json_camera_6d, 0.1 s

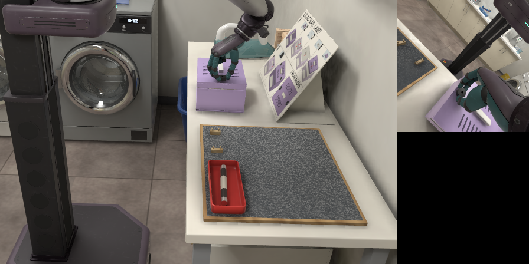R 79 -181 1432, -5 86 50, -97 8 -23, 17, tips 14 31 124, 23 63 125, 6 63 125, -10 43 56, -22 42 51. Base. Camera 685, 5 -86 -50
{"arm": {"position": [0.079, -0.181, 1.432], "rotation": [0.244, 0.496, -0.833, -0.969, 0.084, -0.234], "gripper": 0.017, "thumb": [0.014, 0.031, 0.124], "index": [0.023, 0.063, 0.125], "middle": [0.006, 0.063, 0.125], "ring": [-0.010, 0.043, 0.056], "little": [-0.022, 0.042, 0.051]}, "base": [0.000, 0.000, 0.000]}

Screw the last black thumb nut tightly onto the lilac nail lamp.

{"arm": {"position": [0.079, -0.178, 1.430], "rotation": [-0.363, 0.449, -0.816, -0.930, -0.221, 0.293], "gripper": 0.002, "thumb": [0.017, 0.049, 0.118], "index": [0.022, 0.054, 0.122], "middle": [0.005, 0.053, 0.121], "ring": [-0.010, 0.043, 0.056], "little": [-0.022, 0.042, 0.051]}, "base": [0.000, 0.000, 0.000]}
